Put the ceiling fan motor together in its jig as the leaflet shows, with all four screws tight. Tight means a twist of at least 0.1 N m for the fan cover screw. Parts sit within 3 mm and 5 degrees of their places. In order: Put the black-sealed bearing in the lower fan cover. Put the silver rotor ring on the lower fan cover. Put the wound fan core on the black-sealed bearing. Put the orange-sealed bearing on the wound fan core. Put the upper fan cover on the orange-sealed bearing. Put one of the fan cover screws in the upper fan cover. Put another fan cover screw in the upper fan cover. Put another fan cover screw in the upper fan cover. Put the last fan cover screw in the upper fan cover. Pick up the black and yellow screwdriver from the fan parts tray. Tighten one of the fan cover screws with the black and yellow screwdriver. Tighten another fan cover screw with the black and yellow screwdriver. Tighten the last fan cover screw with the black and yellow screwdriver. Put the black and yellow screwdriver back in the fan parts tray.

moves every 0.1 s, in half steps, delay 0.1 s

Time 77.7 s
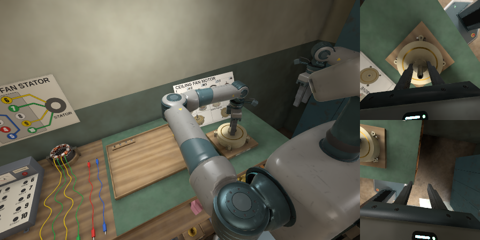C540 R651644443500600500590500543052e723600405 L564677433499600500484500401047e489602393

L500502497501500499500
hold
L499496499500500500500
hold
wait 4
L499498496501500499517
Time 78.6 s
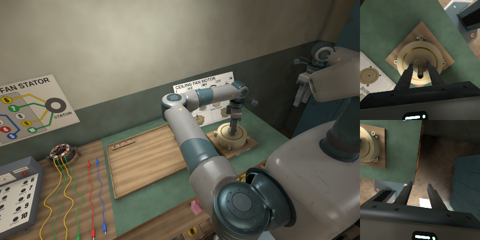C540 R651644443500600500590500543052e723600405 L564677433499600500484500401047e489602393

hold
hold
hold
L500492497
L500472497
L499444499
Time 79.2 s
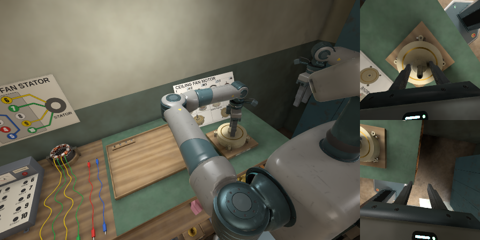C540 R651644443500600500590500543052e723600405 L564677433500600500484500401064e489602393

L499414499
L494392497
L487378498
L468386497500496500500
L432420500500492500500
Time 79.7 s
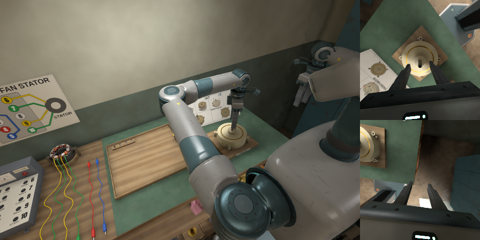C540 R651644443500600500590500543052e723600405 L563660433500600501484501401064e488592392

L398462502500488500500
L374498505499486501500
L367518504499486501500
L367526504500484500500
L370528504500484500500
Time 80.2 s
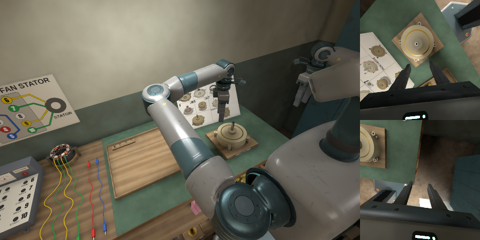C540 R651643443500600500590500543052e723600405 L543651434500600500492500400064e474588385

L370528504500484500500
L370528504499486501500
L368528505500486500500
L368528505501484501500
L368528505501484501500e444514448
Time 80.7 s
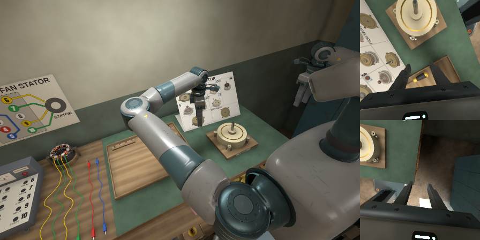C540 R651644443500600500590500543052e723600405 L515658436500600500503500400064e456593373

L370528504501484501500
L368528505500486500500
L370528504500486500500
L367530504499484501500
L368528505501484501500
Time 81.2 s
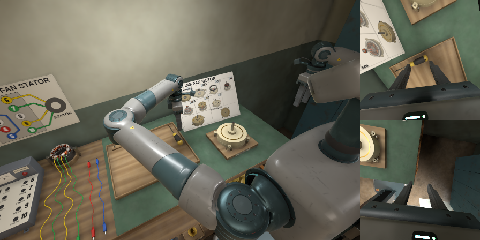C540 R651643443500600500590500543052e723601405 L486664437500600500515500401064e445597362

L368528505501484501500
L370528504501486501500
L368528505501484501500
L370528507501484501500
L368528505501484501500
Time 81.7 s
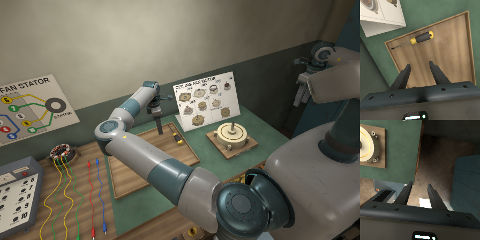C540 R651643443500600500590500543052e723601405 L458671438500600500526500403064e439601355

L370528504501486501500
L370526504501486501500
L372526504501486501500
L381526504501486501500
L395524505500488503500
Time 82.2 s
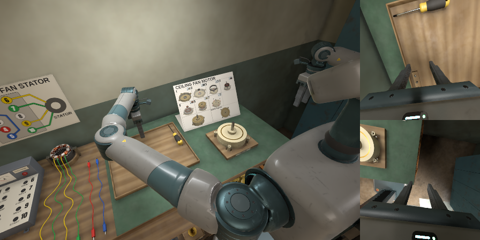C540 R651643443500600500590500543052e723601405 L430677439501600500537500407064e439606354

L416518504500490503500
L440512504
L467504500
L486500499
L497498497501500501500
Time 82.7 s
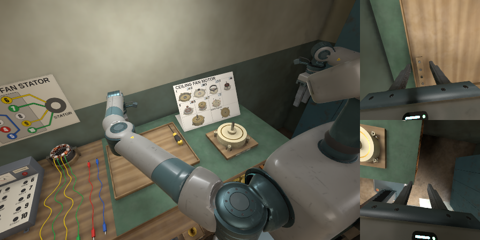C540 R651644443500600500590500543052e723601405 L412681440500600500543499410064e444608361

hold
hold
L501498499500500500460
L501498499500500500460
L501498499500500500473
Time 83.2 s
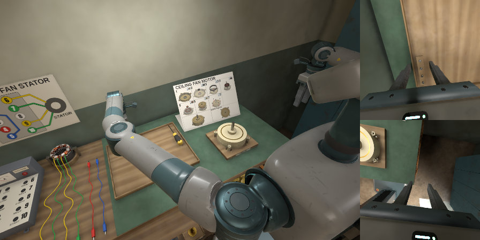C540 R651643443500600500590500543052e723601405 L412681440500600500543500410049e444608361

hold
L502502496
L502516496
L502532496
L502546496
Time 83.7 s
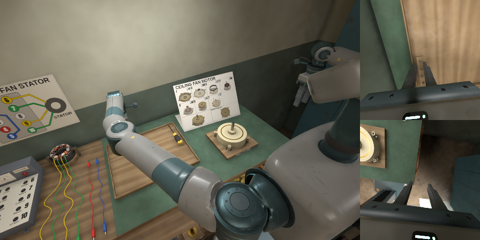C540 R651643443500600500590500543052e723601405 L412682441500600500543500410022e444609361

L500550497
L500542497
L500526497
hold
hold
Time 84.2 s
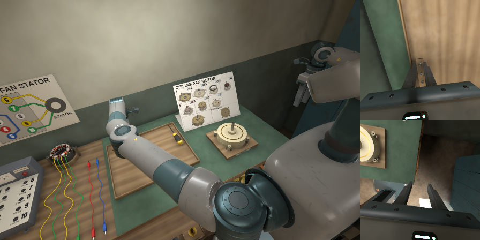C540 R651644443500600500590500543052e723601405 L412691441500600500543500410022e445614362

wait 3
L502500496
hold
hold
L502498496
hold
hold
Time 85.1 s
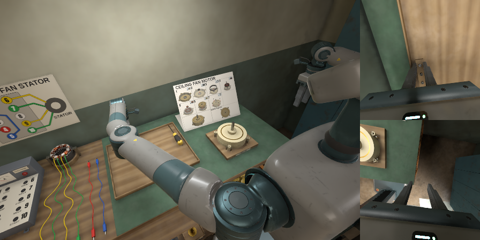C540 R651644443500600500590500543052e723601405 L412692440500600500543500410022e445614362

L502498496500500500478
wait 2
L500498497
hold
L500488497
L500474497
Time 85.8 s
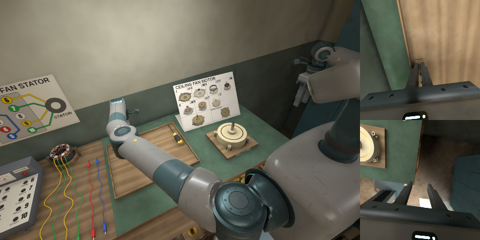C540 R651644443500600500590500543052e723601405 L412692440500600500543500410010e445614362

L503450497
L506430497
L533424497501504499500
L571434497501512499500
L605456495500518500500e477472472
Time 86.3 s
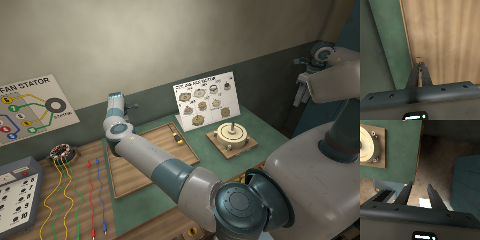C540 R651644443500600500590500543052e723601405 L414682441500600500543500410010e443609360

L625474496500522500500e484478480
L630484496499524499500
L635490498500524497500
L635490495499524496500
L636490496500524497500
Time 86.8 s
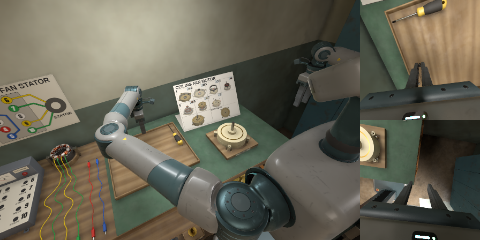C540 R651644443500600500590500543052e723600404 L439675441499600501528501404010e439603355

L636490496499524499500
L635490498499524499500
L635490498499524499500
L632490498500522497500
L633490496500522497500
